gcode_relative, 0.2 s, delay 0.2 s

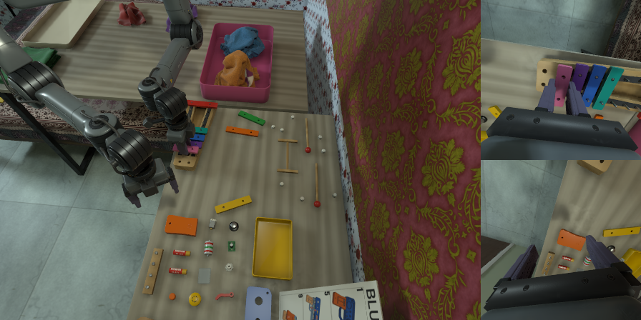R 533 32 945, 0 0 -100, 0 100 0, 94. L 354 156 866, 0 0 -100, -85 53 0, 24. Base. Camera 929 107 1618, -50 22 -84, 41 91 0

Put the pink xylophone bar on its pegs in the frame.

T2 G91 G1 X-0.2 Y0.1 Z-3.5 A0.0 B0.0 C0.0 S0.0
